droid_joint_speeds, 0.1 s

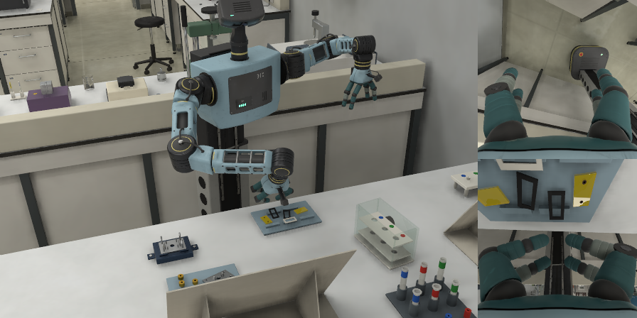R joints 64 39 -70 87 -81 105 -24, 410 -155 64, -49 17 -85, -30 -95 -2, 19, tips 19 -18 109, 19 18 109, -19 18 109, -19 -18 109. L joints 97 110 -77 134 -77 106 -64, 278 403 211, 0 0 -100, 0 -100 0, 112, tips 19 66 131, 19 -66 131, -19 -66 131, -19 66 131. Torso joints 755. Base. Camera 1520 -1048 988, -72 50 -48, 59 81 -4

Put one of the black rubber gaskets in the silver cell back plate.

[-0.07, -0.01, -0.04, -0.04, -0.06, -0.08, -0.06, 0.83, 0.000, 0.000, 0.000, 0.000, 0.000, 0.000, 0.000, 0.000, 0.000, 0.000, 0.000, 0.000, 0.00, 0.00, 0.00, 0.00, 0.00, 0.00, 0.00, 0.00, 0.000, 0.000, 0.000, 0.000, 0.000, 0.000, 0.000, 0.000, 0.000, 0.000, 0.000, 0.000, 0.000, 0.000, 0.000, 0.00]
